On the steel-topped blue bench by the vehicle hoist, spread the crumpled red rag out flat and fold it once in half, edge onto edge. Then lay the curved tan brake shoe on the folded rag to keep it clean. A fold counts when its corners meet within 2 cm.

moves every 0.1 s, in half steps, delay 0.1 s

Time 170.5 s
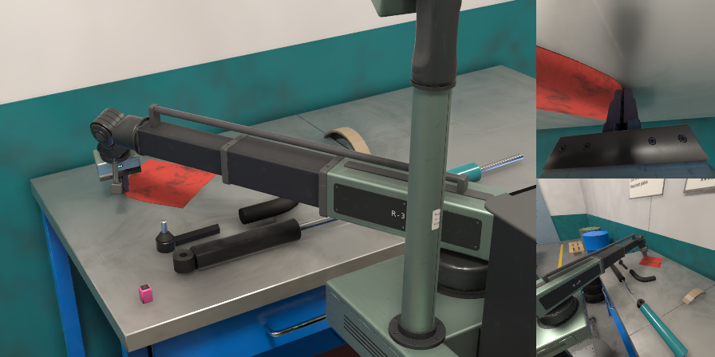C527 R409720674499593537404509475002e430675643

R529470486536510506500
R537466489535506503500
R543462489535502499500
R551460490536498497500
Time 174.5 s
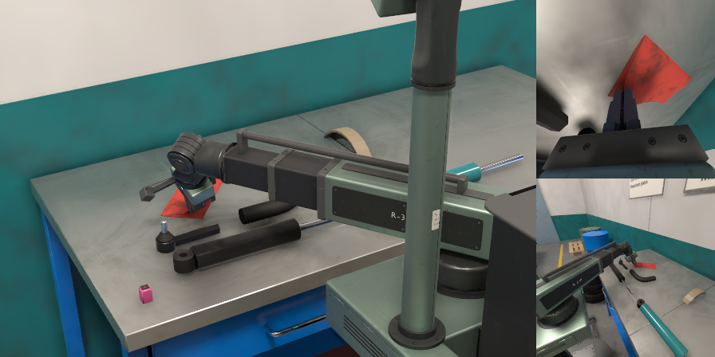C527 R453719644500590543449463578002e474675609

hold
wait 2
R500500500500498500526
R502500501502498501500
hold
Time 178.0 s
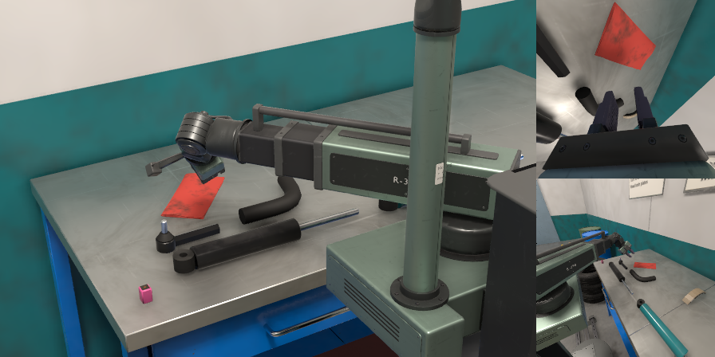C527 R459693636500575567450442564028e482656593

R590522588480536529540
R587522584480540529540
R587520584481542527540
R588518587480542524536
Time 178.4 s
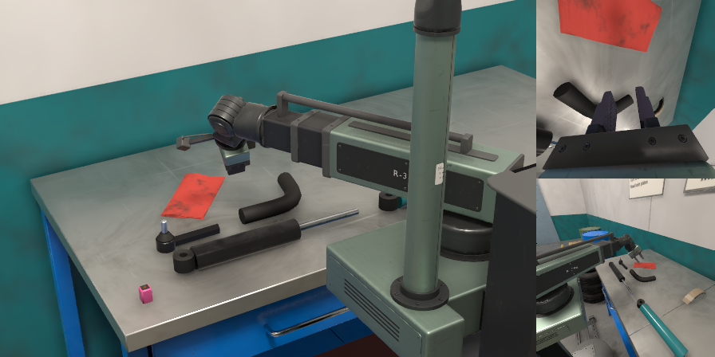C527 R476697654500583555480446582039e496657611

R587516584478542521500
R586516586478542521500
R586514586479544520500
R586512586480544518500
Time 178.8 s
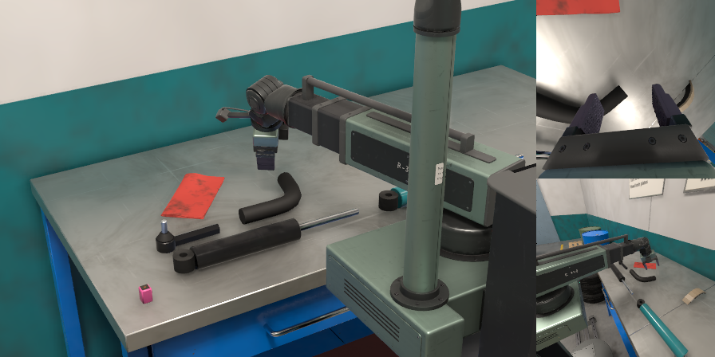C527 R495701673500591541516460590075e511656633

R586512586480544513500
R586510586478546513500
R586508586478546511500
R587506584479546509500
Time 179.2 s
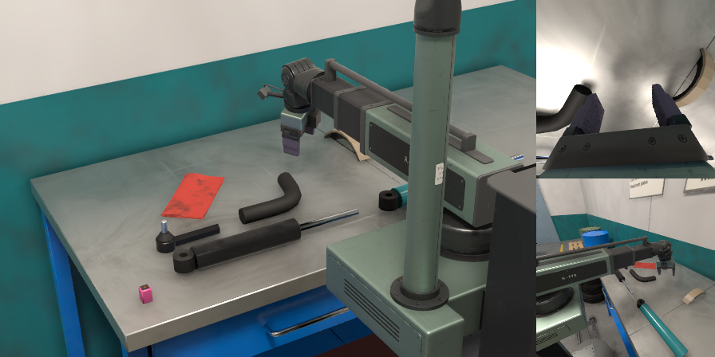C527 R514704692499597525550479584075e525656657

R587506584480548507500
R586506586481548505500
R584504586480546503500
R580502580480542501500
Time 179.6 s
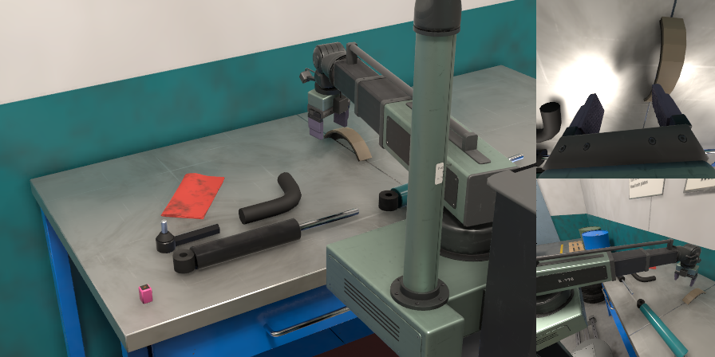C527 R534705711499600510578495562075e540656682

R549500550489526500500
hold
R499498497
R499500497500500500500
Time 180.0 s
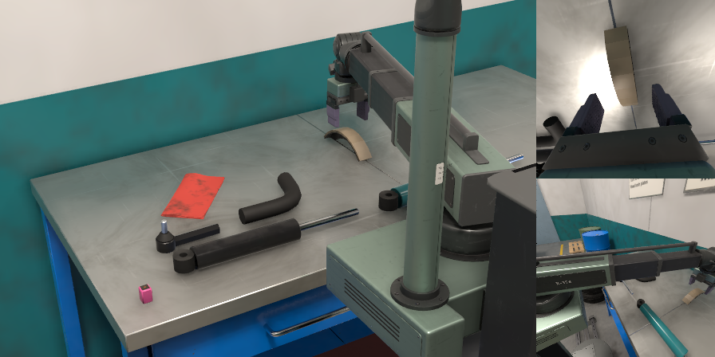C527 R545705722500600500589500545075e549656698

R500500500
hold
R500510500e498510499
R500526500e498526499
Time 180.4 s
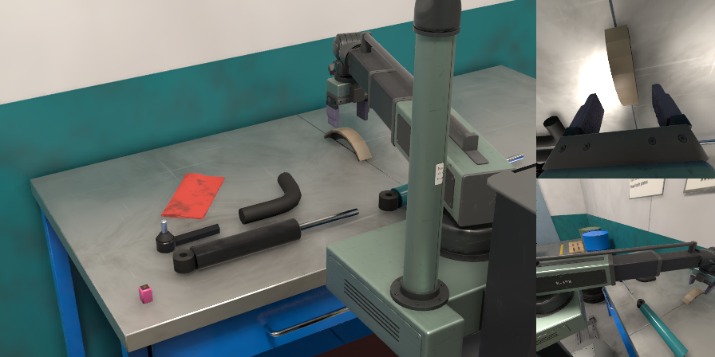C527 R545705722499600500589500545075e549656697

R498542499e498538499
R498550499e497544501
R500548500e499544502
R500540500e499540502
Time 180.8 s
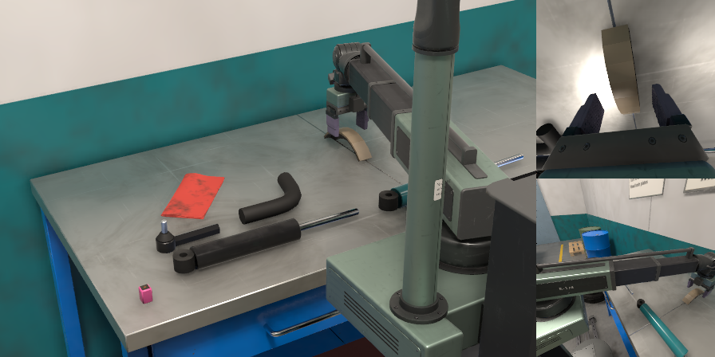C527 R544713722500600500589500545075e549664697

R500524500e499524502
hold
hold
hold
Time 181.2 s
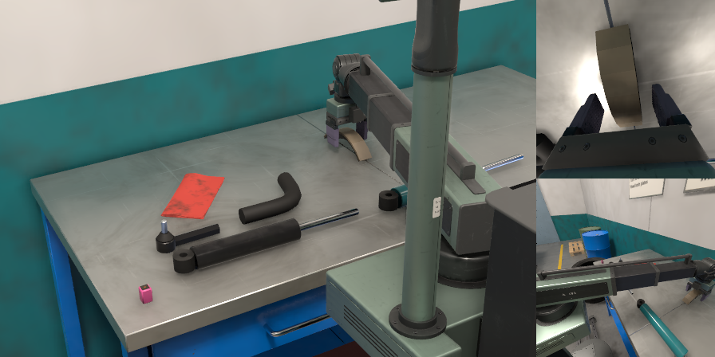C527 R544719722500600500589500545075e549670697

hold
R500500500500500500460
R500500500500500500460
R500500500500500500460
R500500500500500500460
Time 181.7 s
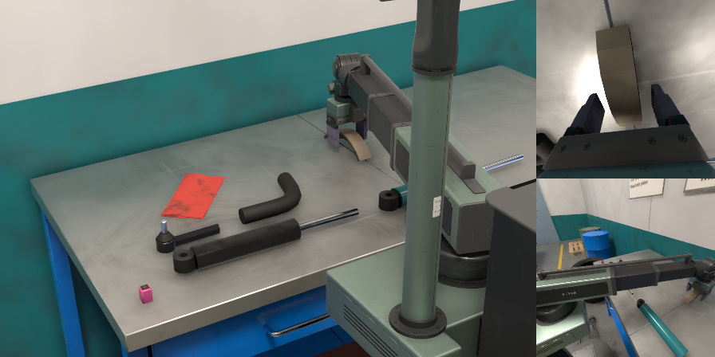C527 R544718722500600500589500545065e549670697

R500500500500500500460
R500500500500500500462
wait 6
R500498500
R499488502e499488502
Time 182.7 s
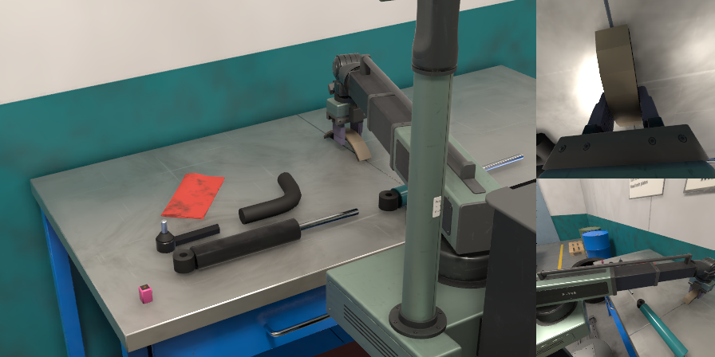C527 R544718722500600500589500545038e549670697

R500472500e499472502
R500456500e500462500
R500448500e500456500
R500450500e500456500
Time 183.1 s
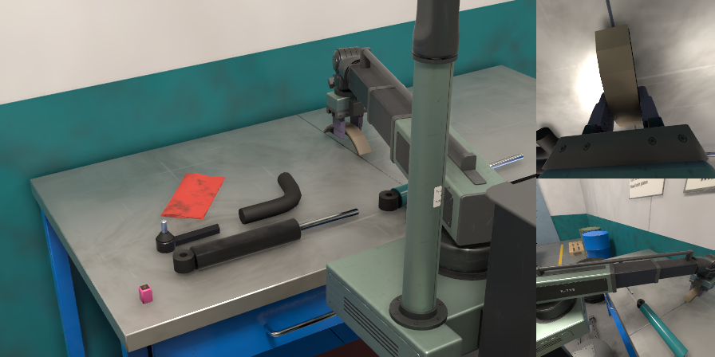C527 R544713722500600500589500545038e549664697

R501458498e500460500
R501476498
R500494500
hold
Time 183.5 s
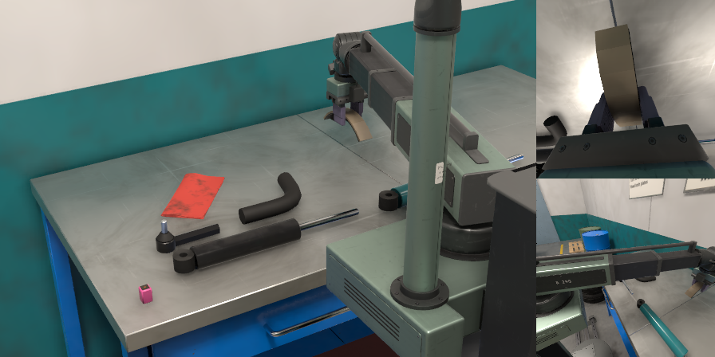C527 R545705722500600500589500545038e549656697

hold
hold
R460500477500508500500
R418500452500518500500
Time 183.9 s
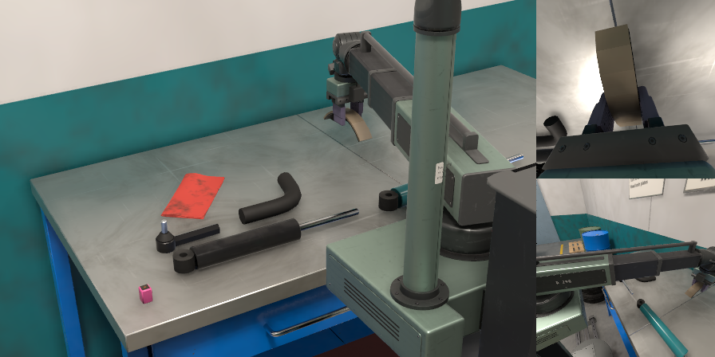C527 R544705722500600500590500544038e549656697

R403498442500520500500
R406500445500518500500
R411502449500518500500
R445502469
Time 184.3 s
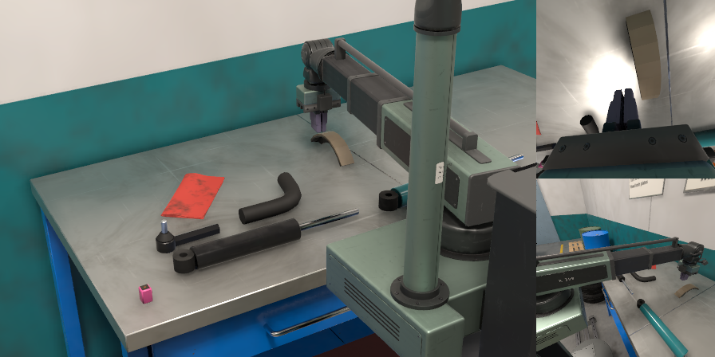C527 R523705709500600501595499531000e533656687

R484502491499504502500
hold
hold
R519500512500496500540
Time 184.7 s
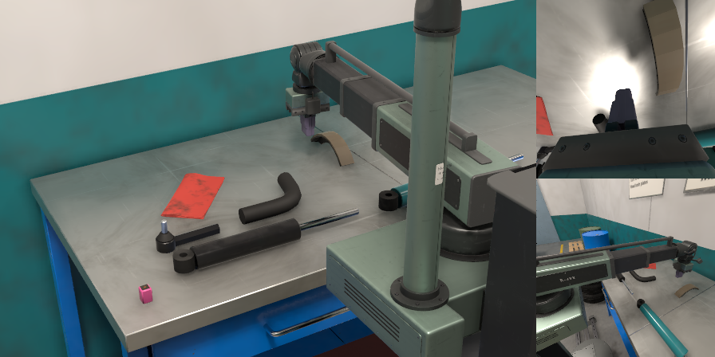C527 R518705707500600500596500527000e527657683

R540500525500492500540
R547500528500490500540
R545500527500490500540
R545500527498490499540
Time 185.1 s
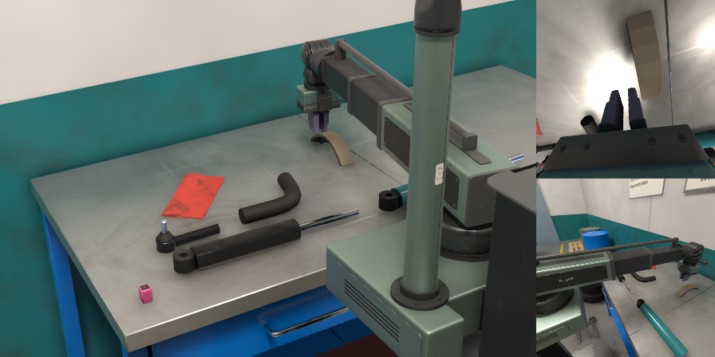C527 R526705712500600500594500533019e533657687

R543500526498490499540
R526500517500494500535
R509500506
hold
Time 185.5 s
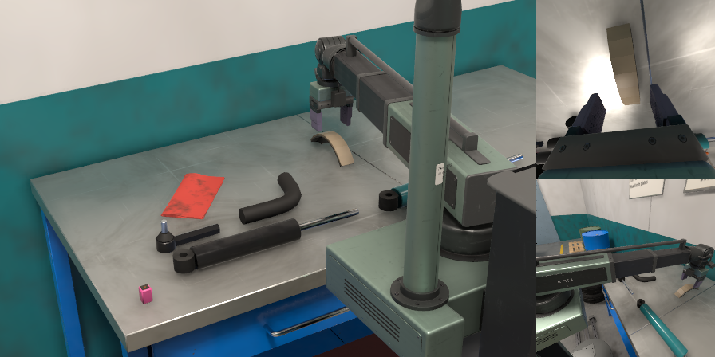C527 R534705716499600500593501538075e540657692

hold
hold
R500510500e499510497
R500528500e498528499
R500544500e499540497
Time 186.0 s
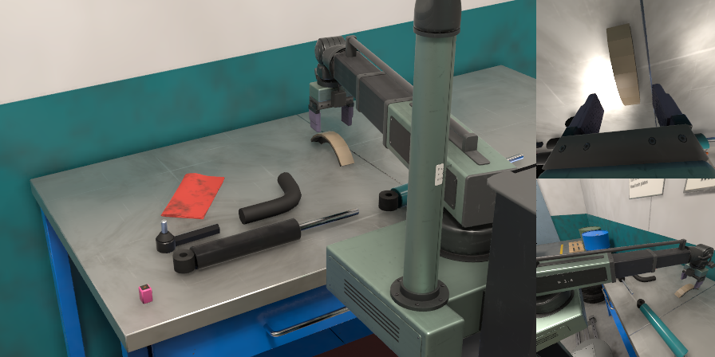C527 R534706716500600500593500538075e540657692

R500550500e498544499
R500550500e498544499
R500542500e498542499
R500528500e498528499
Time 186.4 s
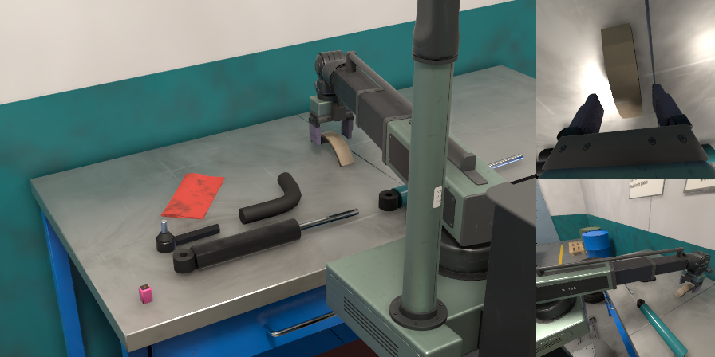C527 R534716716500600500593500538075e540667692

hold
hold
hold
hold
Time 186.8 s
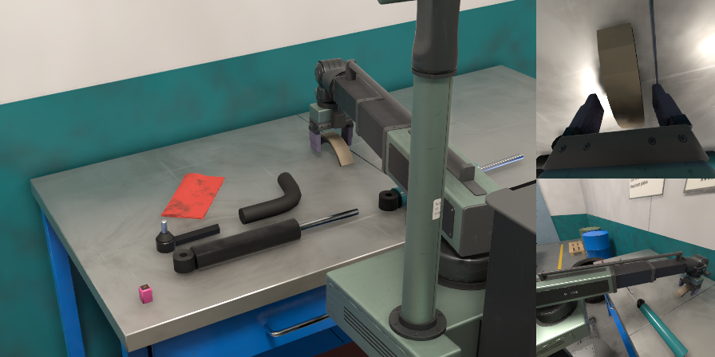C527 R534719716500600500593500538075e540671692

R500500500500500500460
R500500500500500500460
R500500500500500500460
R500500500500500500460
R500500500500500500460
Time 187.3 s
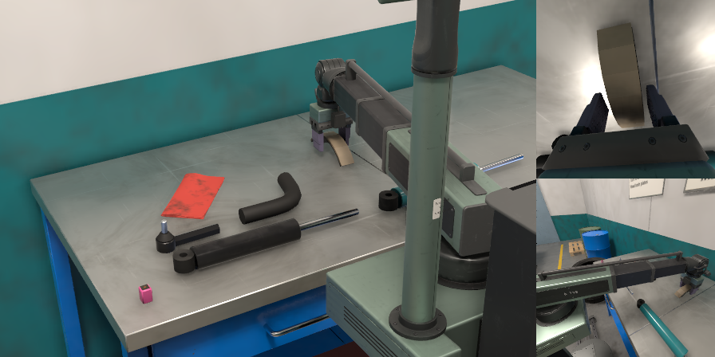C527 R534719716500600500593500538053e540670692

R498500499500500500461
hold
hold
R500500500
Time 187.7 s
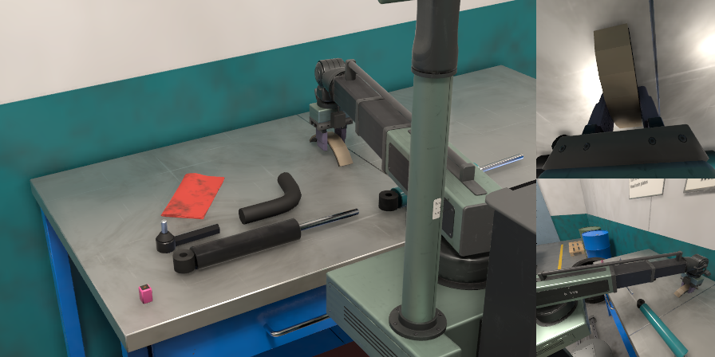C527 R533719716500600500593500538038e540670692

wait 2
R500496500
R500484500e500484500
R500468500e500468500
R500454500e500460500
R500446500e500456500
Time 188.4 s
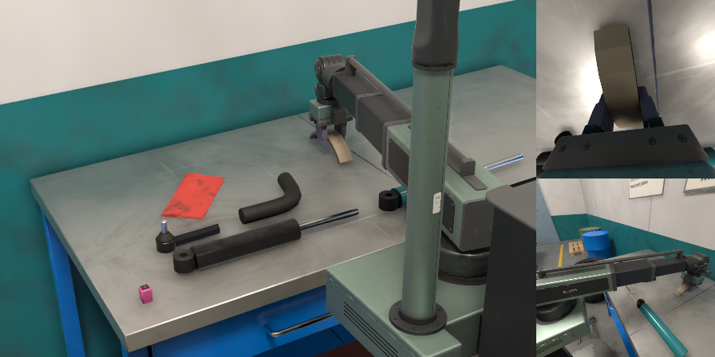C527 R533716716500600500593500538038e540667692

R500448500e501456498
R500458500e501460498
R501476498
hold
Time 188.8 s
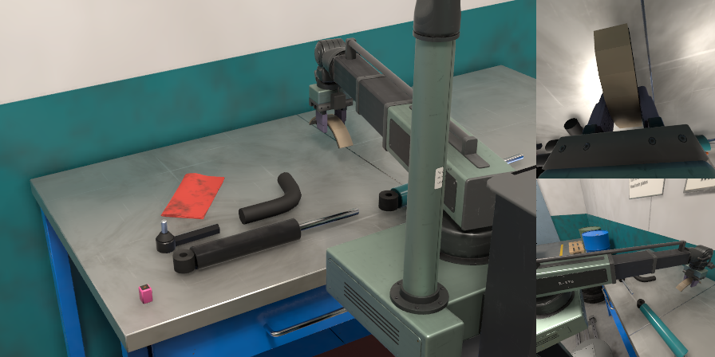C527 R533706716500600500593500538038e540657692

R500502500
hold
hold
R480498492500504500500
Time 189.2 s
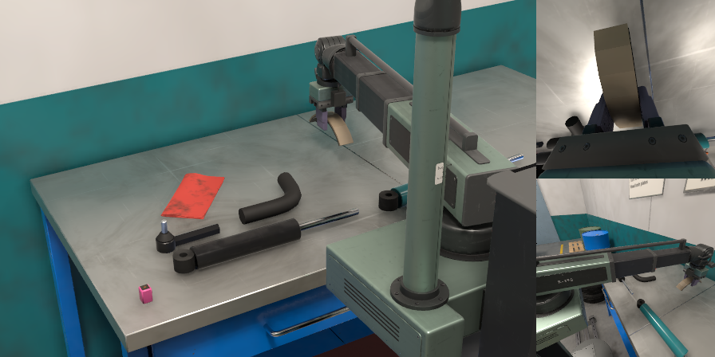C527 R533705716500600500593500538038e540656692

R457498483500508500500
R435500474501512498500
R422500469500514500500
R413500465500516500500
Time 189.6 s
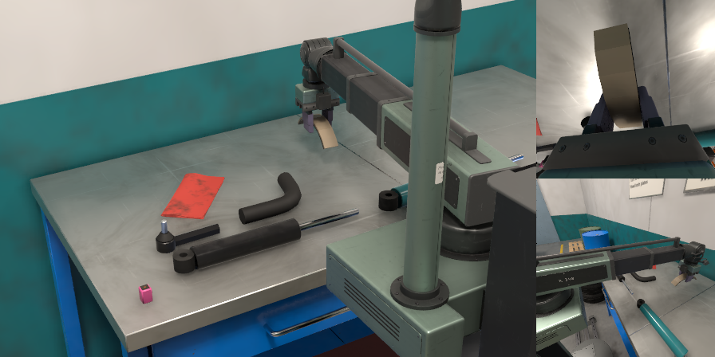C527 R523705712501600500595499531038e532656689

R409500463500518500500
R408500461499518502500
R409500459499518502500
R408500455500518500500
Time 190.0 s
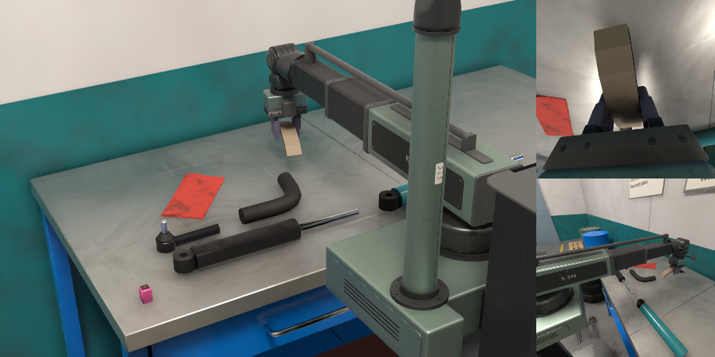C527 R503705703500600500598500518038e515656682

R409500453500518500500
R413500448501518503500
R417500445501518503500
R420500442500516500500
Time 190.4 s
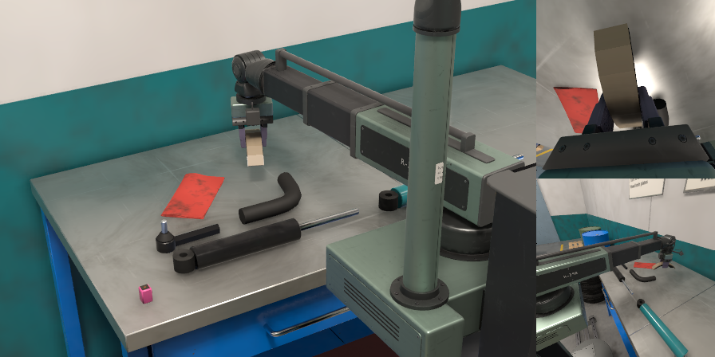C527 R483705692500600500600500504038e498656672

R421500440498516499500
R422500436499518502500
R422500436499518502500
R426500438500516500500
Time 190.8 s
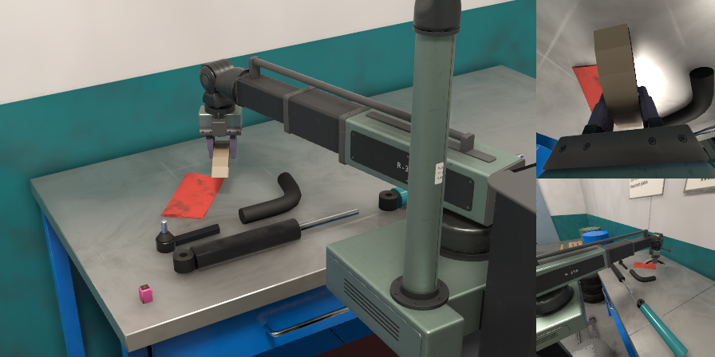C527 R465705678500600500600500490038e483656661

R433500443500514500500
R446500452500512500500
R460500465499510502500
R477500482
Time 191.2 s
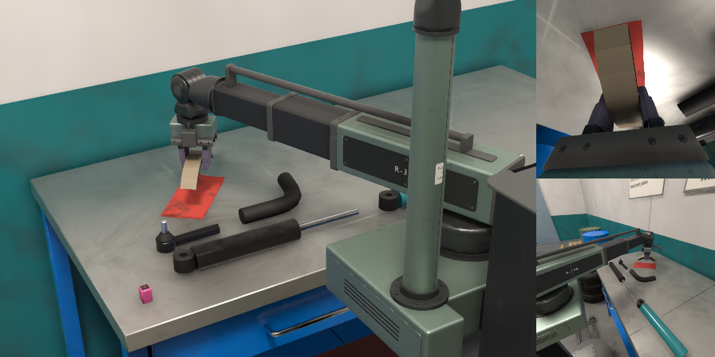C527 R451705667500600500598500480038e470656650

hold
hold
hold
hold
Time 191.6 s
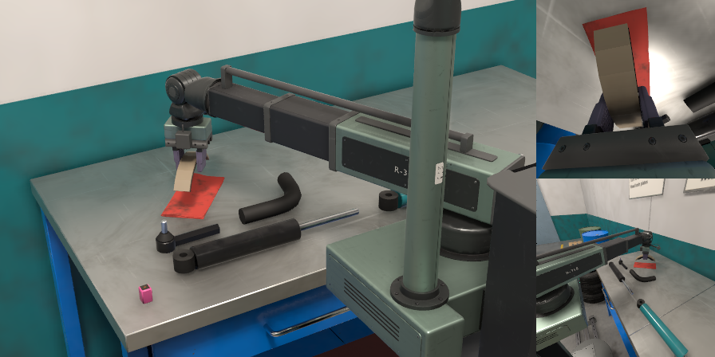C527 R450705665500600500598500478038e468656648

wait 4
R503504499e500506500
R500518500e500520500
R500534500e498534499
R500546500e498542499
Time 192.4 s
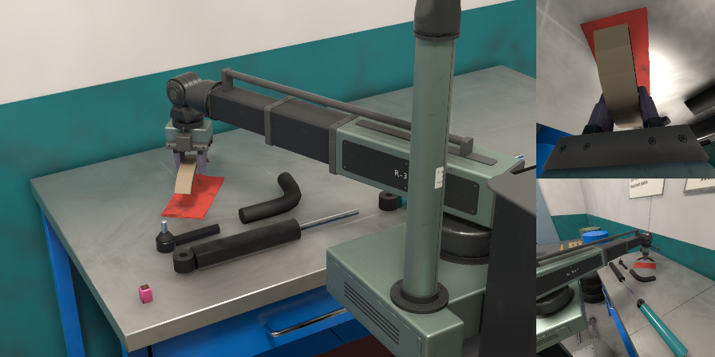C527 R450708665500600500598500478038e468658648

R500548500e498544499
R500544500e498544499
R500532500e498534499
Re500516500
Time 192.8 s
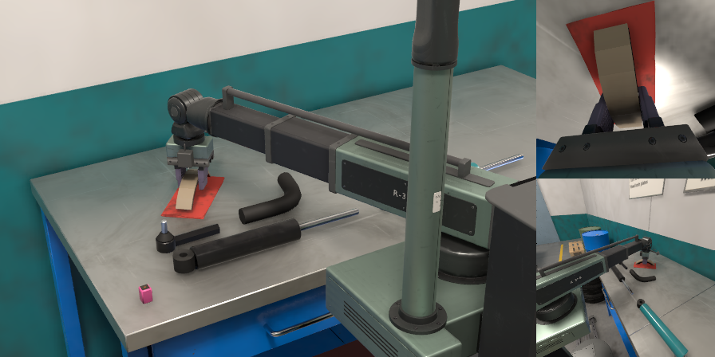C527 R450718665500600500598500478038e468668648

hold
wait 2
R501500498500500500528
R500502500
R500502500
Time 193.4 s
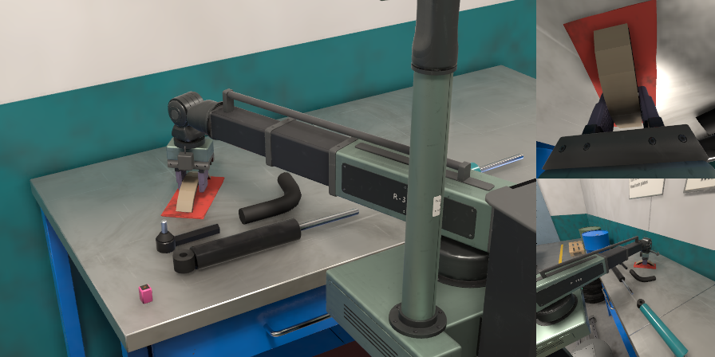C527 R450718665500600500598500478038e468669648

hold
hold
hold
hold
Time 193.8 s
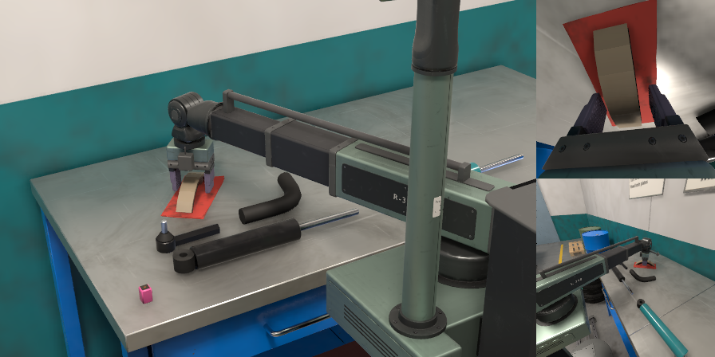C527 R450718665500600500598500478066e468670648

hold
hold
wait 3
R500498500
R500490500e498490499
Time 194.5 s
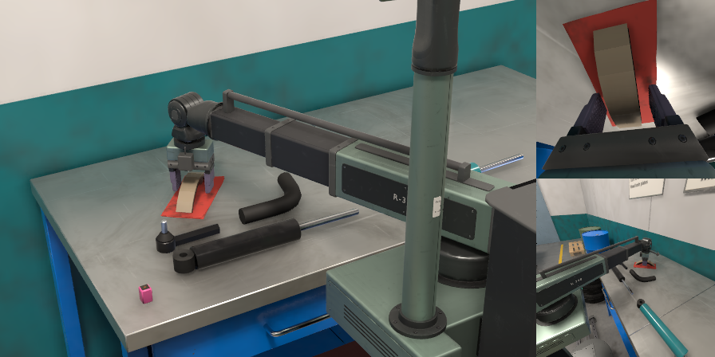C527 R450718665500600500598500478066e468670648

R500474500e498476499
R500460500e498462499
R500448500e498456499
R500444500e498456499
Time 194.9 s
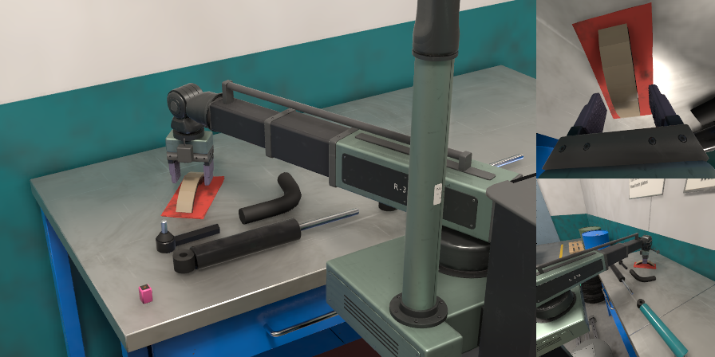C527 R450712665500600500598500478066e468665648

R500444500e498456499
R500444500e498458499
R500444500e498458499
R500448500e498456499
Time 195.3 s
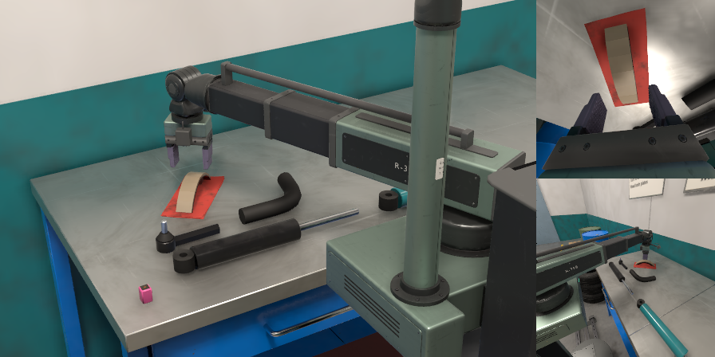C527 R450702665500600500598500478066e468654648

R500462500e498462499
hold
hold
hold
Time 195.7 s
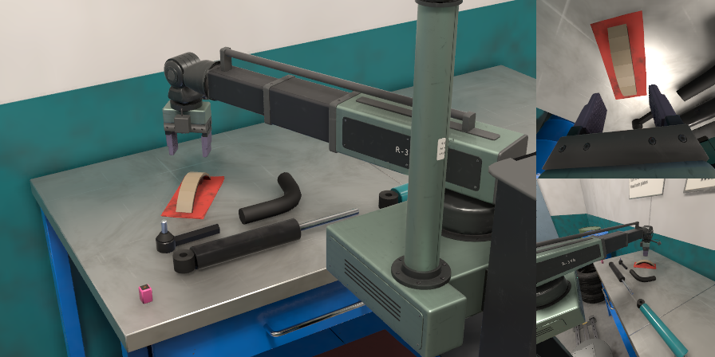C527 R450696665500600500598500478066e468647648

R500500500
hold
hold
hold
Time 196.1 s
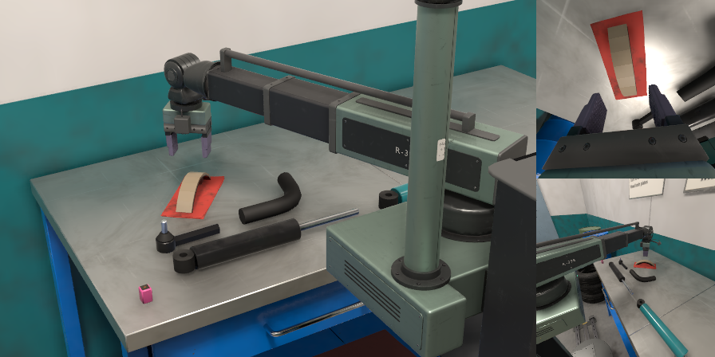C527 R450696665500600500598500478066e468647648

hold
hold
hold
hold
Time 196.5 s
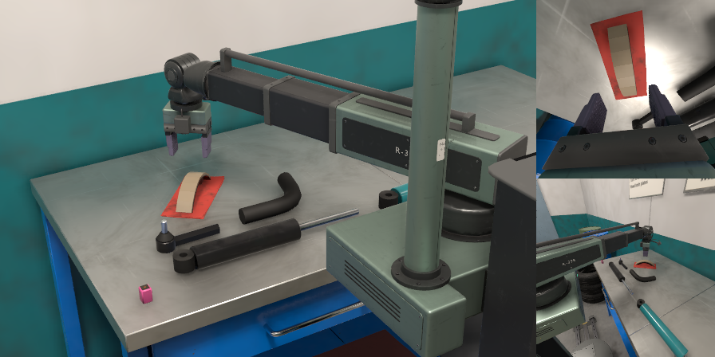C527 R450696665500600500598500478066e468647648

done
